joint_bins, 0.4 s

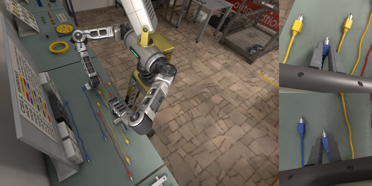R joints 88 21 -128 105 -109 85 -8, 373 -196 846, 7 -53 -85, -99 -15 0, 13. L joints 85 33 -127 115 -109 89 8, 305 244 846, -8 53 -85, 99 15 0, 13. Torso joints 467. Base. Camera 486 563 1743, -37 -47 -80, -84 53 8

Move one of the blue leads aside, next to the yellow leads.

125 126 127 125 126 127 128 65 125 126 127 124 127 126 129 65 127 128 128 128
